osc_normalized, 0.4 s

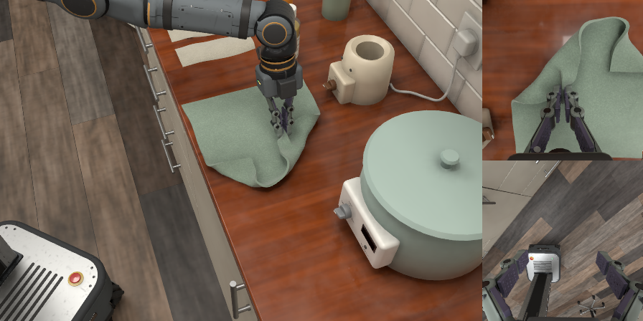R 641 -216 944, 0 0 -100, 0 -100 0, 106. L 682 396 914, 16 -13 -98, -71 -71 -2, 4. Camera 916 -246 1707, -28 53 -80, 90 43 -3

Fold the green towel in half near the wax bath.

[-0.001, 0.002, 0.002, 0.000, 0.000, 0.000, -1.00, 0.187, -0.034, 0.165, 0.138, -0.226, -0.096, 1.00]
